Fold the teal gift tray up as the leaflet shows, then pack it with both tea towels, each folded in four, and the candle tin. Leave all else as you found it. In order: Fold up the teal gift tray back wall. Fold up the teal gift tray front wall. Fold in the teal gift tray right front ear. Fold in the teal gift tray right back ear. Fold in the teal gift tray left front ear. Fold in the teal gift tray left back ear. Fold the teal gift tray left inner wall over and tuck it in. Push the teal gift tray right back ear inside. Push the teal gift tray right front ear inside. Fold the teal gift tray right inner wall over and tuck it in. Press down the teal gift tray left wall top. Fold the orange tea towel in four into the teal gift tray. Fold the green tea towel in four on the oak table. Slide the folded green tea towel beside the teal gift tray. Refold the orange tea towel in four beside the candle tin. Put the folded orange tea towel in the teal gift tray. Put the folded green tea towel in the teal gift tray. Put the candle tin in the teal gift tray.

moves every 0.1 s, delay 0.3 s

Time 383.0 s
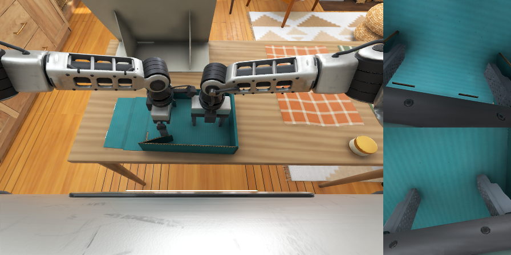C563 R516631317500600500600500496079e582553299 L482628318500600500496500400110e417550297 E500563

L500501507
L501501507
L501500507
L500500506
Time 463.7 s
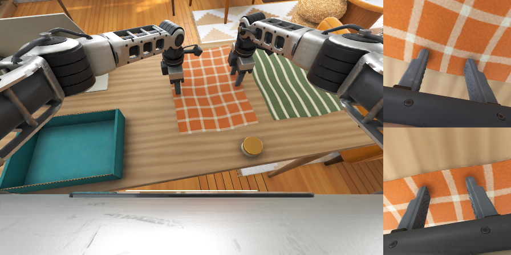C563 R547631368500600500517500401050e567552303 L488631358500600500517500401049e447553303 E500563

R500505500
hold
R500504500
hold
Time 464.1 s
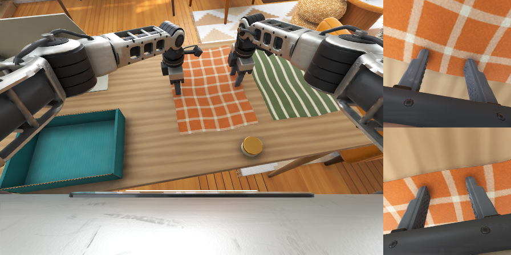C563 R547631368500600500517500401050e566552303 L488631358500600500517500401049e447554303 E500563

R500504500500500500493 L500504500500500500494
hold
L500503500
hold
R500503499500500500494 L500503500500500500494
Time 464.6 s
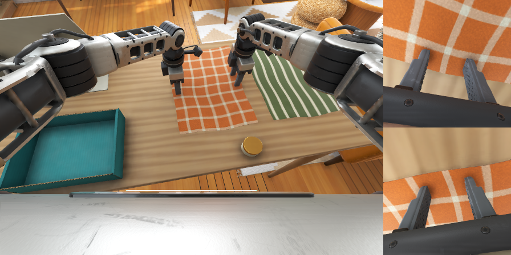C563 R547631368500600500517500401044e566552303 L488631358500600500517500401044e447553303 E500563

L500504500
R500504500
L500503500
R500504500499500500495 L500503500500500500494
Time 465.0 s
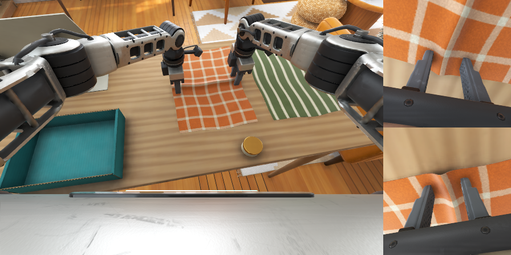C563 R547631368501600500517500401038e566552303 L488631358500600500517500401038e447553303 E500563

L500504500
hold
R501504499
R501504499500500501494 L500504500500500500495
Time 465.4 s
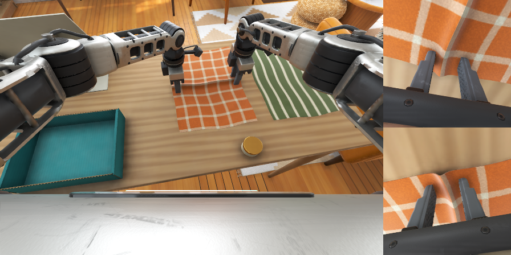C563 R546631369501600500517500401033e565552304 L488631358500600500517500401032e447553303 E500563

hold
hold
L499503500
R500504499500500500495 L500503500499499500494
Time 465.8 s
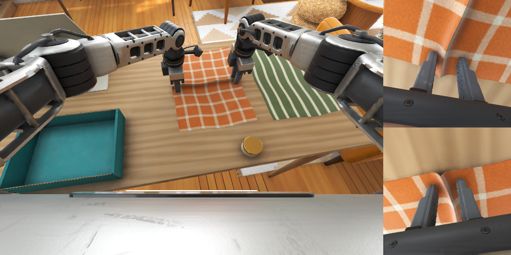C563 R547631368500600500517500401027e566552303 L488631358500600501517501401027e447553303 E500563

L500504500
L500504500500500500500
hold
R500505500499500500494 L500503500500500500494
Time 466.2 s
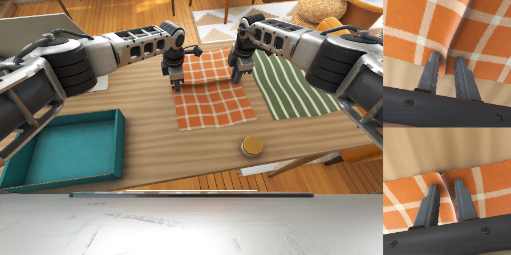C563 R547631368500600500517500401022e567552303 L488631358500600500517500402021e447553303 E500563

hold
L500504500
R501504499
R501504499500500500494 L500504500500500500495
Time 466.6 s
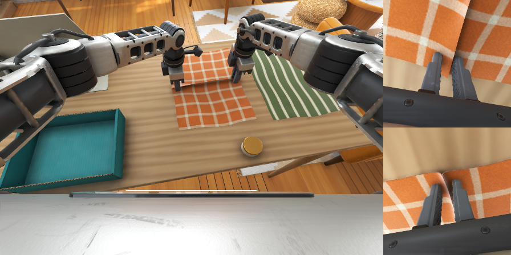C563 R546631369500600500517500401016e566552304 L488631358500600500517500401016e447554303 E500563

hold
hold
hold
R500504500500500500497 L500504500499500500496
